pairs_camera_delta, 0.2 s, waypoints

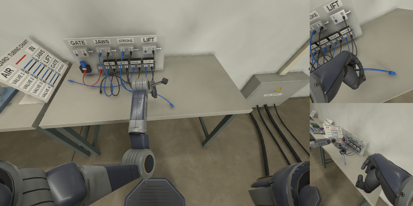R 473 -67 356, -44 54 71, -51 -81 30, 10, tips 17 29 106, 18 64 108, 6 44 74, -10 40 66, -21 39 59. L 6 -51 750, 30 56 77, 9 79 -61, 0, tips 18 -37 107, 19 -52 108, 6 -45 63, -10 -43 56, -22 -42 51. Base. Head 0 52. Camera 1512, 0 -61 -79

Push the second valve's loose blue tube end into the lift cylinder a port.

R: position x=+0 y=+0 z=+0 grip=-1 thumb thumb_x=+0 thumb_y=+1 thumb_z=-1 index index_x=+0 index_y=+0 index_z=+0 middle middle_x=+0 middle_y=+0 middle_z=+0 ring ring_x=+0 ring_y=+0 ring_z=+0 little little_x=+0 little_y=+1 little_z=-1 | L: position x=+6 y=+6 z=+28 rotation rx=-0.1 ry=-3.9 rz=-5.8 thumb thumb_x=+3 thumb_y=-22 thumb_z=-16 index index_x=+5 index_y=+21 index_z=-17 middle middle_x=+0 middle_y=+0 middle_z=+0 ring ring_x=+0 ring_y=+0 ring_z=+0 little little_x=+0 little_y=+0 little_z=+0 | base forward=+0 left=+0 turn_left=+0.0 | head pan=+0.2 tilt=+0.0
